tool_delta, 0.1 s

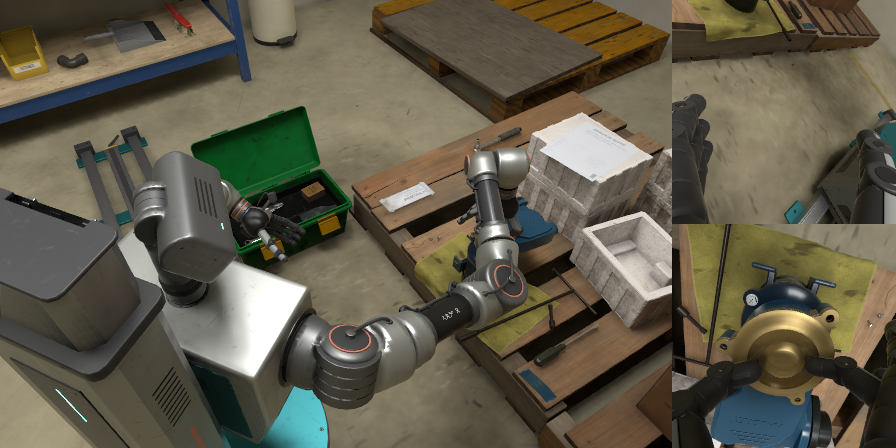R 373 1039 942, 0 100 0, -73 1 68, 34, tips 0 -27 129, 23 89 140, 0 24 131, -23 88 140. L -173 1061 934, 77 51 -38, -15 -43 -89, 126, tips 0 76 145, 23 -74 147, 0 -74 147, -23 -74 147. Base. Camera 1399, -3 72 69, 100 4 0

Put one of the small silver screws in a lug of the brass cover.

R500500495500500500501t500499500i500511492m500501499r500510493 B500500500
